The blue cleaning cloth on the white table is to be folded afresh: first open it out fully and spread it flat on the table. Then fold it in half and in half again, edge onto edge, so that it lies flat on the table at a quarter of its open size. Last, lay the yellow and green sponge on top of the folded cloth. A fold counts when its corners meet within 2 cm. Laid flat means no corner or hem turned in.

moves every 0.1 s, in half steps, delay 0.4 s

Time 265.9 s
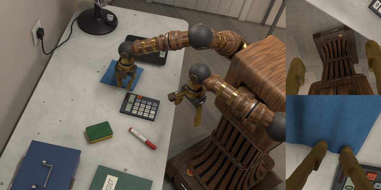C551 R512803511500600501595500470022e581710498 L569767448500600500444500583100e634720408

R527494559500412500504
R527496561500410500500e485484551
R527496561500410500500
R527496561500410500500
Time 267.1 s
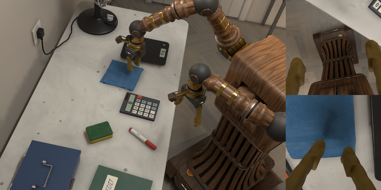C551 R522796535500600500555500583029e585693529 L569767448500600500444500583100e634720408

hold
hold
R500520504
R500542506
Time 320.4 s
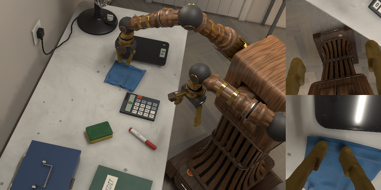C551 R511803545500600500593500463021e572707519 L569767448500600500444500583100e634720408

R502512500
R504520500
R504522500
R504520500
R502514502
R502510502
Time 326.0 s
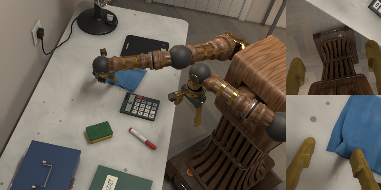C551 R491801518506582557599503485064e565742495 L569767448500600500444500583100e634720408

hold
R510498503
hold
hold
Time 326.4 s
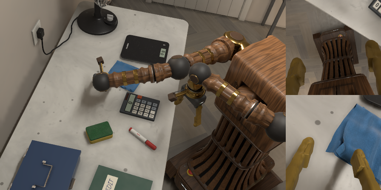C551 R491800517503568573600500496064e565748492 L569767448500600500444500583100e634720408

hold
R508500508480506503491
R508502508462514508482
R507500510447520513500
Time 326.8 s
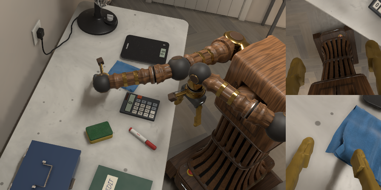C551 R491800517503568573600500496064e565749492 L569767448500600500444500583100e634720408

R504500508441524513489
R502498508439524513500
R502498506437524513490e479462553
R502498504437524513500
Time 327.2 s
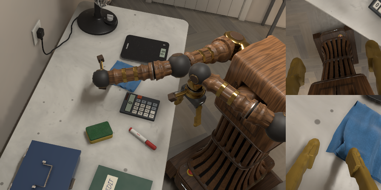C551 R491801518505578562599502490046e565743494 L569767448500600500444500583100e634720408

R502498504439524513493
R500502504445522513500
R500506504452520510500
R502514502468512508500
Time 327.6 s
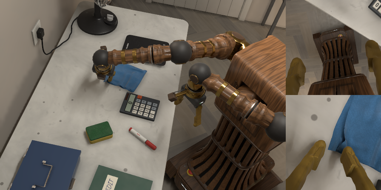C551 R490801518505596527596503474023e565731501 L569767448500600500444500583100e634720408

R502520504482508505500
R504516502
hold
hold
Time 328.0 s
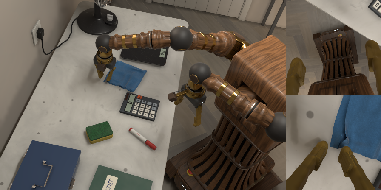C551 R490802519501600503593500464020e564724509 L569767448500600500444500583100e634720408

R504500502
hold
hold
R506504506
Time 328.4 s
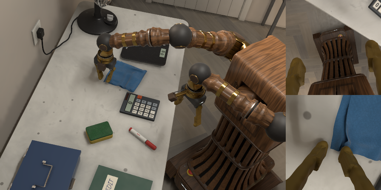C551 R490804519500600500593500463020e564723510 L569767448500600500444500583100e634720408

R506510508
R506514506
R506514504500500500493
R508508500
R510504499500500500480
R514500497
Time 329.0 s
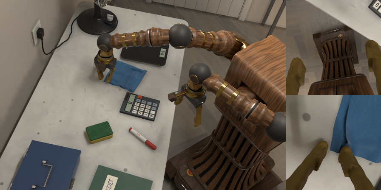C551 R490806520500600500593500463020e563724510 L569767448500600500444500583100e634720408

R516498497
R514498497
hold
hold
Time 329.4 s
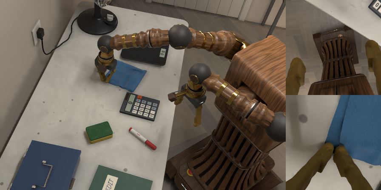C551 R491807519500600500593500463000e564724510 L569767448500600500444500583100e634720408

hold
R502496504498500496512
R500496504496500492500
R496498506495500490500
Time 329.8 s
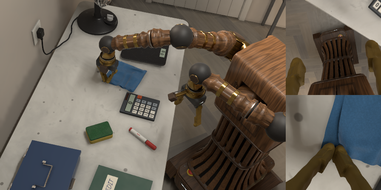C551 R492807519500600500593500463000e564723509 L569767448500600500444500583100e634720408

R496500506495500490500
hold
R502502504
hold
hold
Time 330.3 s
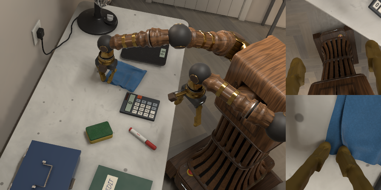C551 R491807519504600499593496463012e562725512 L569767448500600500444500583100e634720408

hold
R504500502
R504502502
hold
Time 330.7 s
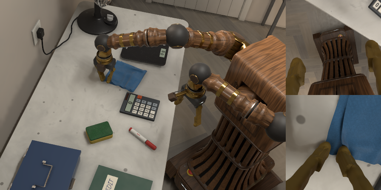C551 R491807520506600498593493463012e561726512 L569767448500600500444500583100e634720408

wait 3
R504502502500500500494
R508502500500500500494
R512502497
R512500497500500500495
hold
hold
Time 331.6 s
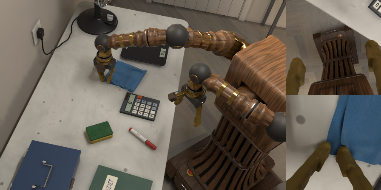C551 R491808520507600498593493463003e561726512 L569767448500600500444500583100e634720408

hold
hold
R508496500
R508490500
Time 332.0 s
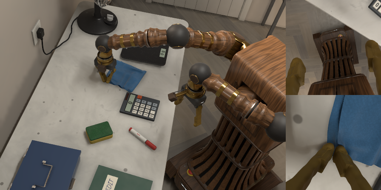C551 R492807519507600498593493463001e562726512 L569767448500600500444500583100e634720408

R512484501500498502500
R516478505500498504500
R520472507502500506500
R527472511502500506500
R531474512502500508500
R533478514502500508500
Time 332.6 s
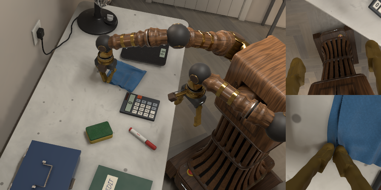C551 R493806519506600498593494463001e563723511 L569767448500600500444500583100e634720408

R531482512
R525486511502500504500
hold
hold
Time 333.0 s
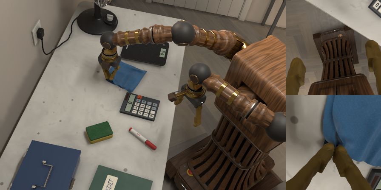C551 R496802521502600499593497463001e568717509 L569767448500600500444500583100e634720408

R506498502
hold
hold
hold
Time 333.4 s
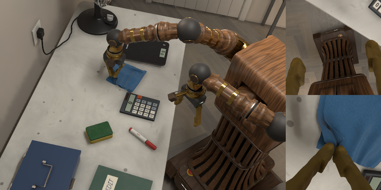C551 R500800522500600500593500463001e570714508 L569767448500600500444500583100e634720408

hold
hold
hold
hold
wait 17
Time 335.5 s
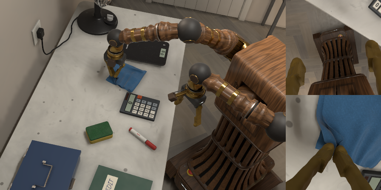C551 R500800522500600500593500463001e571714508 L569767448500600500444500583100e634720408

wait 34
R496502500
R492508498
R486516497
R486520497
R488520497
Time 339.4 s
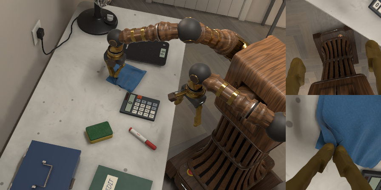C551 R500800522500600500593500463001e570714508 L569767448500600500444500583100e634720408

R490520499
R494518498
R498514500
R502510500
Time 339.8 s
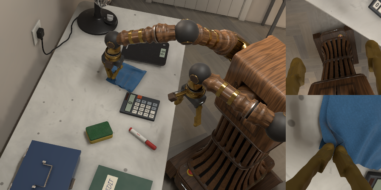C551 R497803521501600500593500463001e568717509 L569767448500600500444500583100e634720408

hold
hold
hold
hold
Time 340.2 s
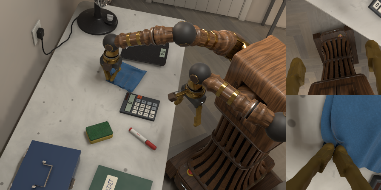C551 R496806521500600500593500463001e567719509 L569767448500600500444500583100e634720408

R502498502
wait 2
R500498504
R496498504500500500512
R494498506
R496494504
R498488504
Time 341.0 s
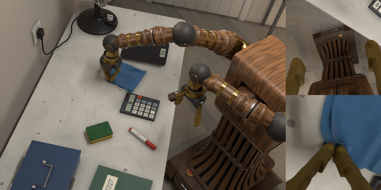C551 R496806521500600500593500463001e566720509 L569767448500600500444500583100e634720408

R502478502500500500503
R502470502
R498462500500500502540
R490456499500500502540
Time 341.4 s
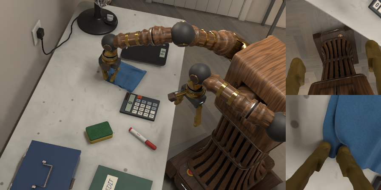C551 R495806521501600500593500463013e566720510 L569767448500600500444500583100e634720408

R488460497500500500534
hold
R498488500
hold
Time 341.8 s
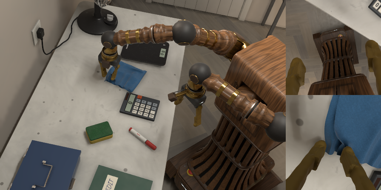C551 R494801521500600501593500463045e567718510 L569767448500600500444500583100e634720408

hold
hold
R514518503500508502506
R524536507500516502500
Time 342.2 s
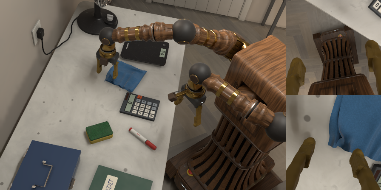C551 R492798521501600501593500463060e566719511 L569767448500600500444500583100e634720408

R524544507500516500500
R514540507
R502530508
R494522508
R488510509
